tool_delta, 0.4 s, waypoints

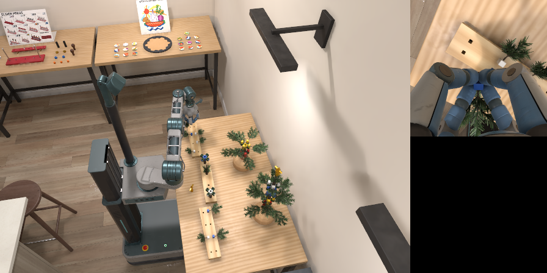R -111 1538 1405, 1 100 0, -4 0 -100, 12, tips 0 -13 156, 12 0 157, 0 18 158, -19 0 158. Base. Camera 1665, -1 77 63, 100 1 0

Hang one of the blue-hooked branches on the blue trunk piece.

R509532478501500433488t500508496i486501492m498481490r519501490 B500500500
